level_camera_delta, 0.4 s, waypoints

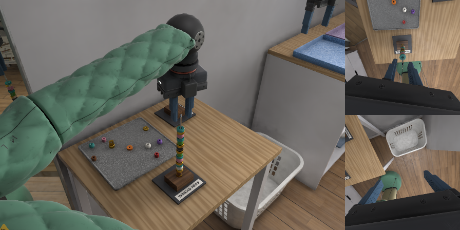R 481 349 972, 0 100 0, 80 0 60, 110. L 26 448 605, 0 100 0, 91 0 42, 29. Base. Camera 712, 1 60 80, 100 -1 0

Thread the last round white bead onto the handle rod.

R500500500500500500500 L498487502499500500500 B500500500
